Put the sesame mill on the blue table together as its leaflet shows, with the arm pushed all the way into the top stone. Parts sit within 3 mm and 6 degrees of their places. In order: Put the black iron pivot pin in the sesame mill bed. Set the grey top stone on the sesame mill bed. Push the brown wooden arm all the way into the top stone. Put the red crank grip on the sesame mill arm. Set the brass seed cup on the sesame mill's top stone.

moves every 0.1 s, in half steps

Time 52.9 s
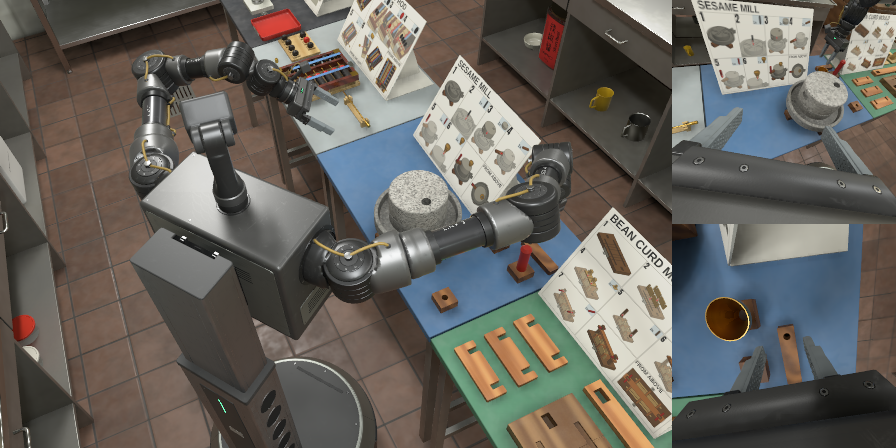C550 R605824505494599510588500548053e579735447 L476769568581559491490500401110e359736581

R508506497498504498500 L497494504500500498500
L500496500500500498500
hold
hold
L498500500
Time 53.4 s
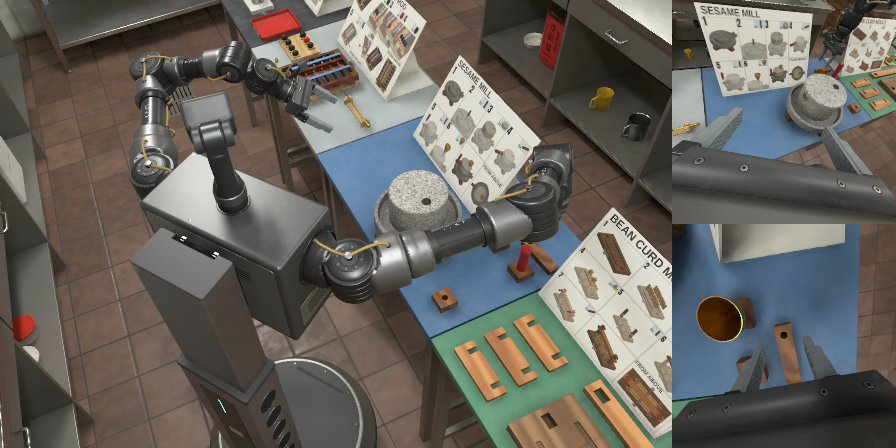C550 R606825504495599509589500546053e578736448 L476768569582557491490500401110e358736581

hold
hold
R497520504494500497500 L500500500
R495542507487502494500
R495554509485504492500
R499554506487504494500
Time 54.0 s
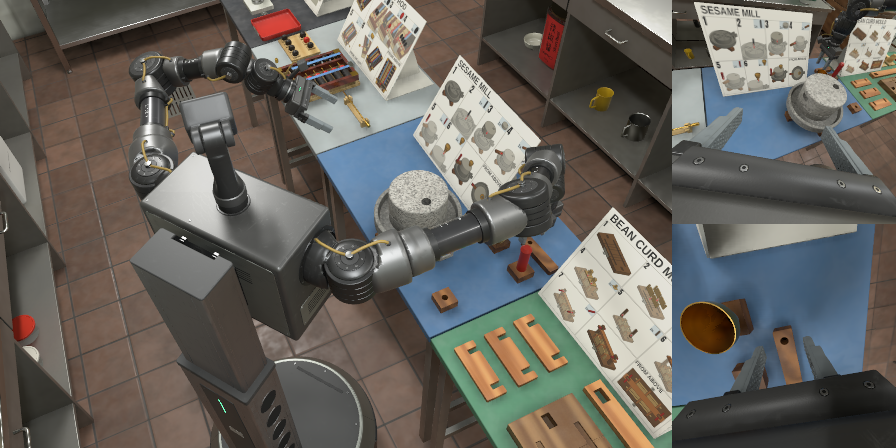C550 R605832506499600502589500545053e576740455 L476768569581557491490500401110e358737581

R498548500
R498540498498500498500
R500522498
hold
hold
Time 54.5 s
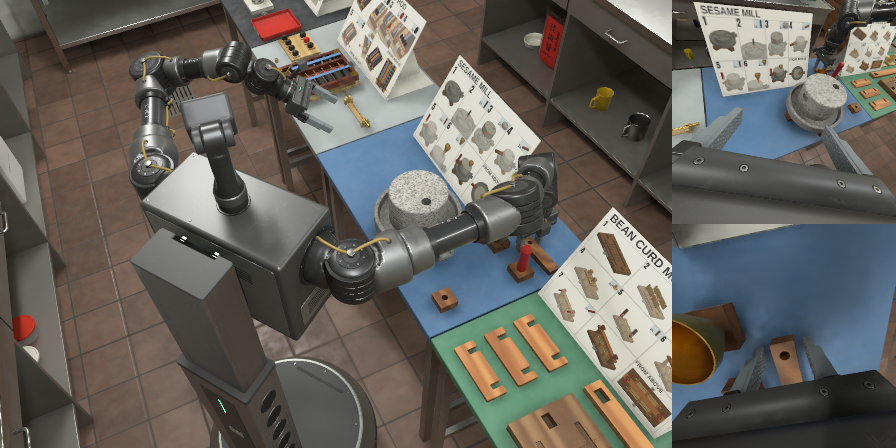C550 R605840506501600499590500544053e574745459 L476768569581557491490500401110e358737581

R500498500500500500460
R500498500500500500460
R500500500500500500460
hold
R500500500500500500462
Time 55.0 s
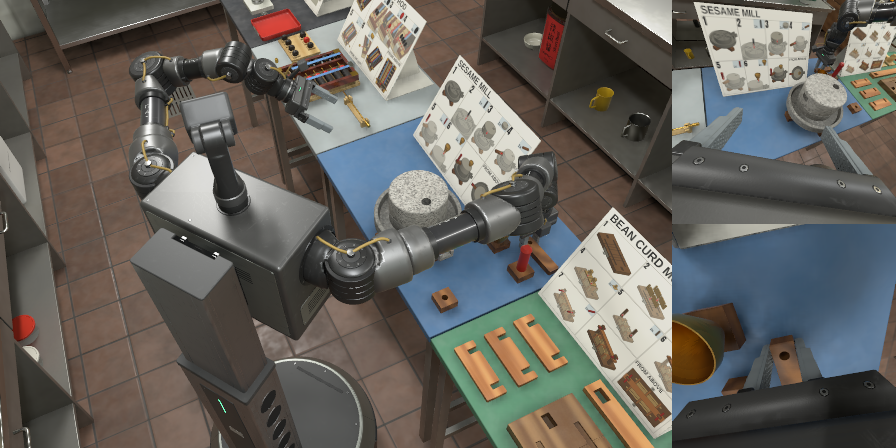C550 R605840506501600499590500544030e574745459 L476768569581557491490500401110e358737581

hold
hold
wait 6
R498472500
R496442502
R485414508504496501500
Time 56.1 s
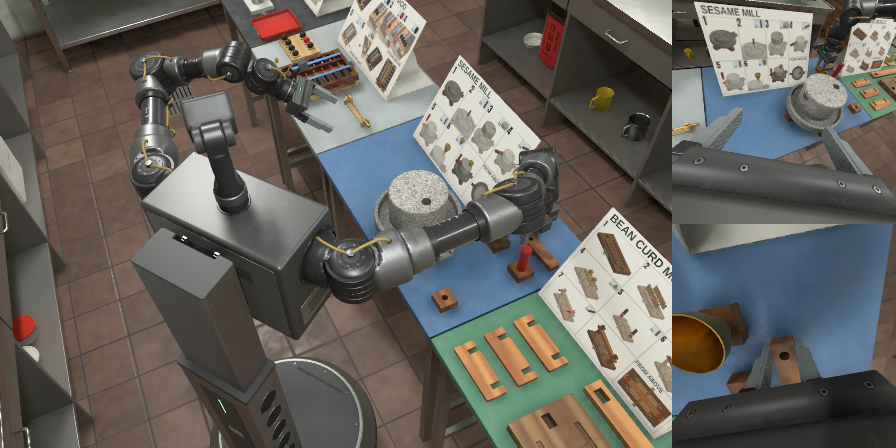C550 R605835506501600499590500544029e575741458 L476768569581557491490500401110e358737581

R472402514506492503500
R456398522509488505500
R446406531509486507500e498440486
R437418544509486507500
R431432555507490507500
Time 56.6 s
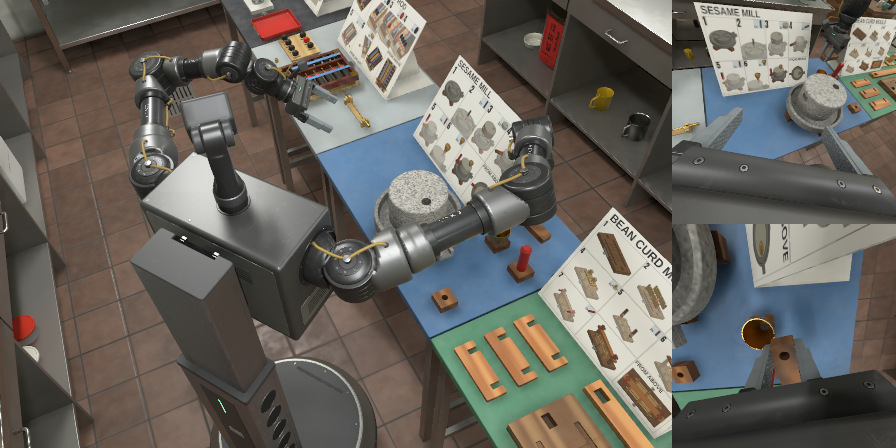C550 R593810513496600507585499553029e576726453 L476768568581557491490500401110e358736581

R426446566507492505500e480464533
R423458573504492503500e472464546
R425474574502494502500e467476557
R424486580502496502500e464492565
R424496582e459500572
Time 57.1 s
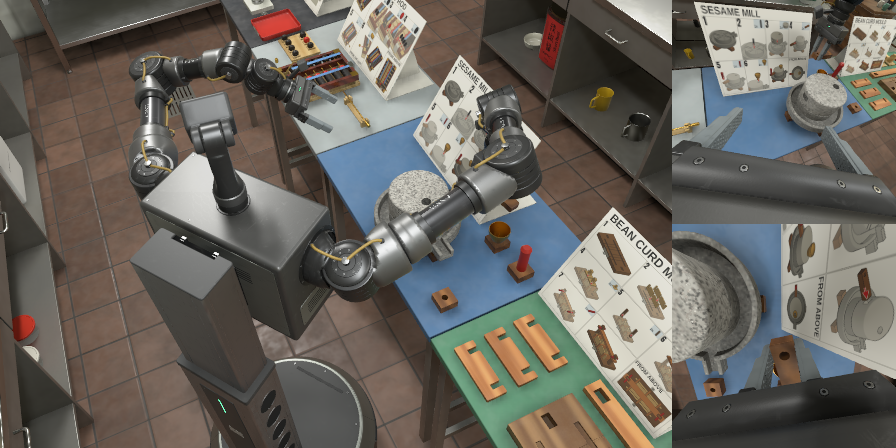C550 R573801532493599510581500558029e568719466 L475768569581557491490500401110e358736581

R426504582e453504575
R428510584
R428512584500502500500
R428516582
R426516582500504498500
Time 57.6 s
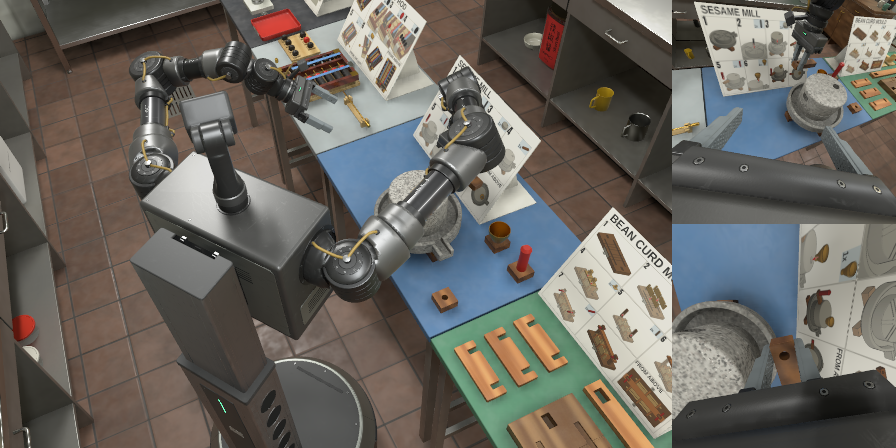C550 R554803554493599510582500557029e553722487 L476768569581557491490500401110e358736581

R425518578500504498500
R423516574500504498500
R418514571498506496500
R414512566496508497500
R403508549493512495500
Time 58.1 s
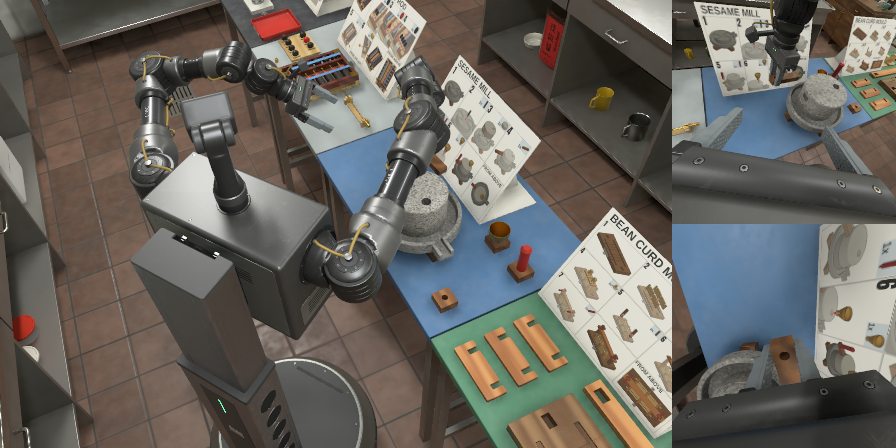C550 R533808574495600508585501553029e524729507 L476768569581557491490500401110e358736581

R401502529491516493500e392510538
R407496500489518493500e434484517
R422494476489518493500
R455500461494514497500
R483508462496508499500
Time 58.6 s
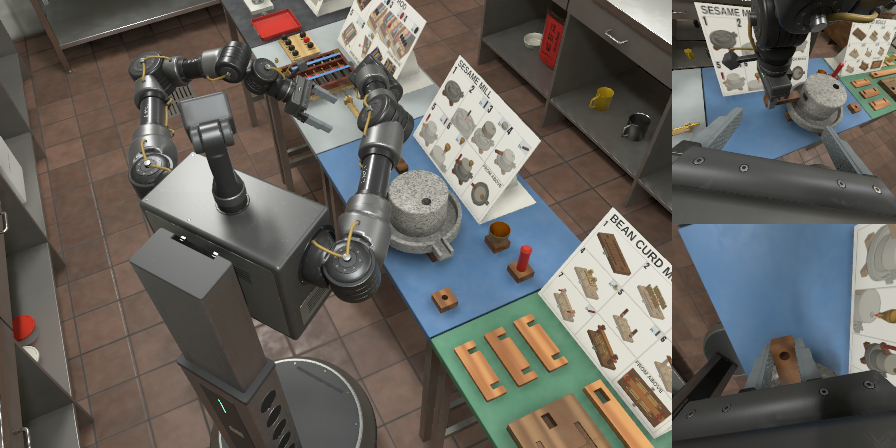C550 R511808573501600500592499540029e510727511 L475768569582557491490500401110e358736581

R503504475e535484487
R502502488e513486494
Re504492498
hold
hold
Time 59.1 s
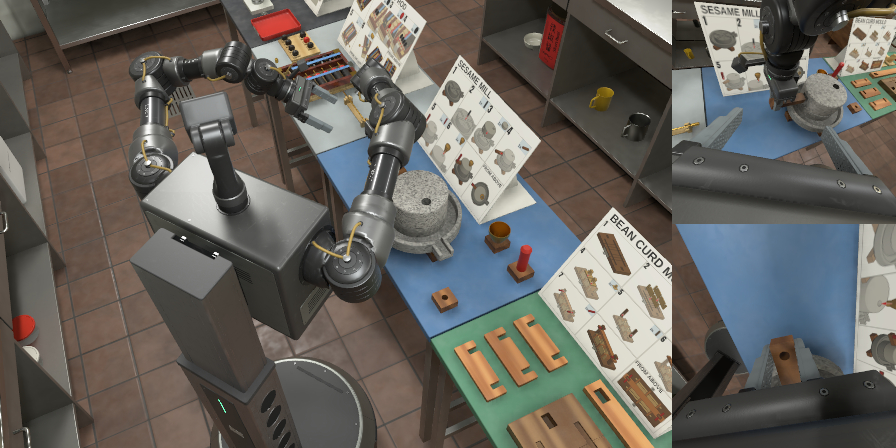C550 R511809570501600499592499539029e515725510 L475768569582557491490500401110e358737581

hold
hold
hold
R500500498
R503500496
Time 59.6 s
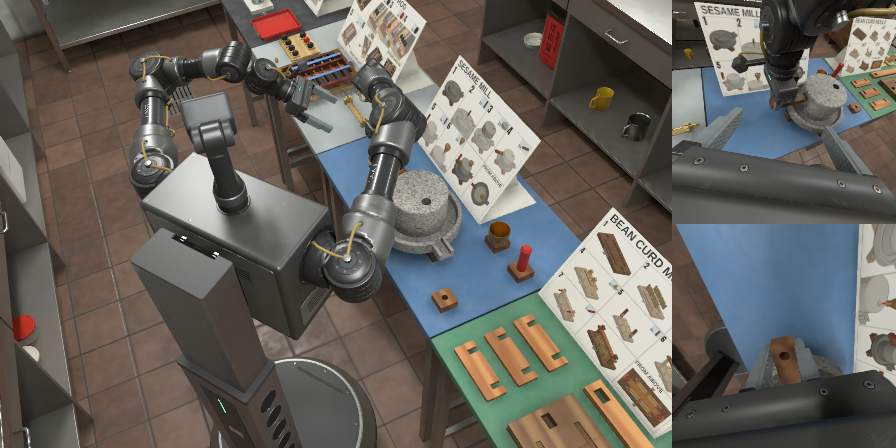C550 R511809570501600499592500539029e515725510 L475768569582557491490500401110e358737581

R505500491
R505500489
R505498489498500500500
R505498489
R503500490
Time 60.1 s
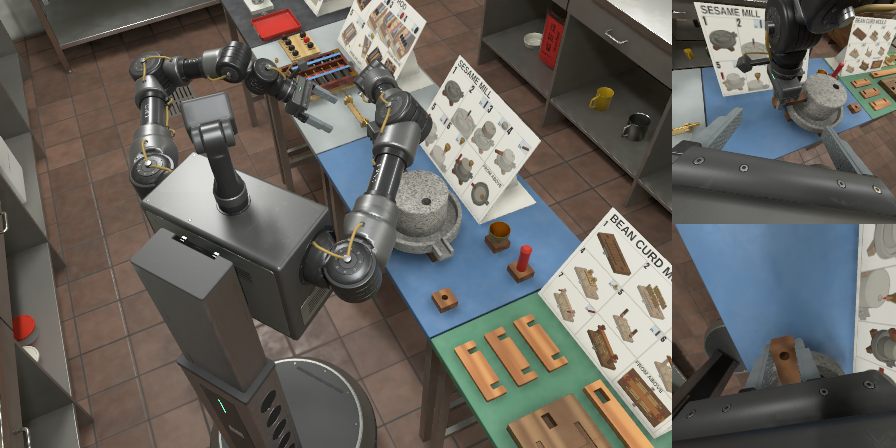C550 R512809567501600498592500539029e519724508 L476768569581557491490500401110e358737581

R503500490
R505498489
R505498489
R505500489500498502500
R503500490
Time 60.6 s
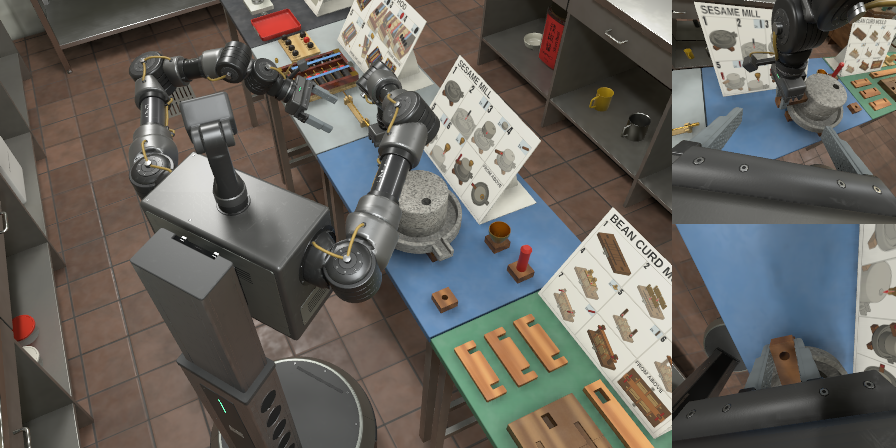C550 R513809565500600498592500539029e523723507 L475768569581557491490500401110e358737581

R505500489
R504500487
R504500487
R503500490
R505500489
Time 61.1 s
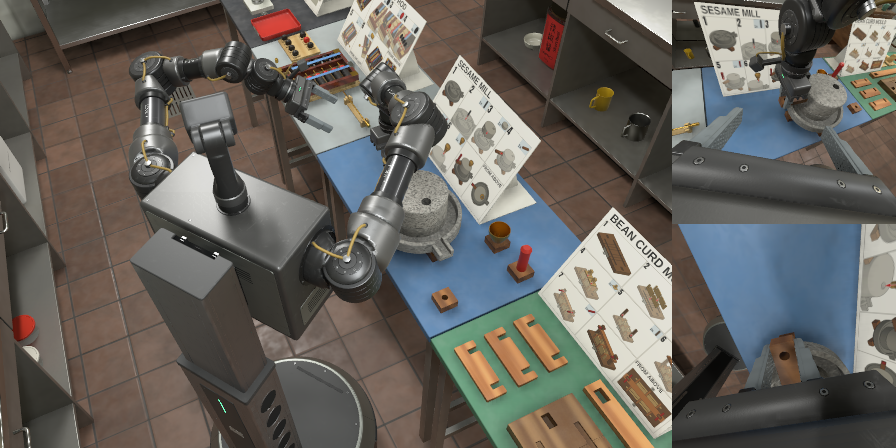C550 R514809562500600498592501540029e527722505 L476768569581557491490500401110e358737581

R505500489
R503500490
R503500490
R505500489
R505500489
